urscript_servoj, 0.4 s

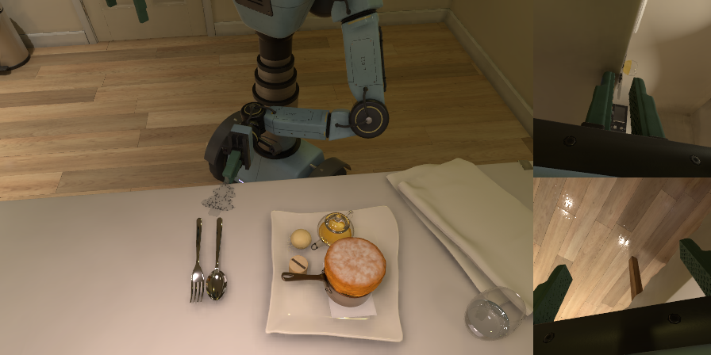R joints 110 30 -83 101 -69 103 -106, 400 -105 284, 0 0 -100, 0 100 0, 110. L joints 19 35 -65 110 -58 -88 4, 457 234 3, 91 42 0, 0 0 100, 17. Torso joints 162. Camera 825 687 684, -47 -43 -77, -65 76 -2
servoj([1.9231, 0.5223, -1.4513, 1.7582, -1.2075, 1.7947, -1.8457]) # right
rq_move(0) # right
servoj([0.3280, 0.6184, -1.1315, 1.9165, -1.0177, -1.5328, 0.0776]) # left
rq_move(216) # left
set_torso([0.162])

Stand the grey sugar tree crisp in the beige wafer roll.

servoj([0.3283, 0.6186, -1.1309, 1.9160, -1.0171, -1.5319, 0.0778]) # left
rq_move(230) # left
